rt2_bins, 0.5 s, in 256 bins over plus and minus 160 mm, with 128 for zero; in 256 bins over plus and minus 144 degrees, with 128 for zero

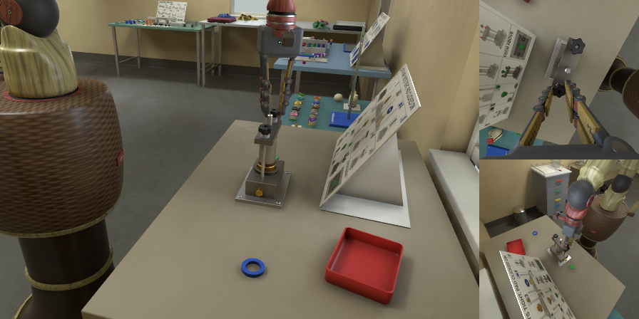R 608 -90 996, 0 0 -100, -99 -12 0, 27. Base. Camera 495 -913 1263, 4 89 -44, 100 -3 3

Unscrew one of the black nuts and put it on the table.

0 128 128 131 128 128 129 222 128 128 128
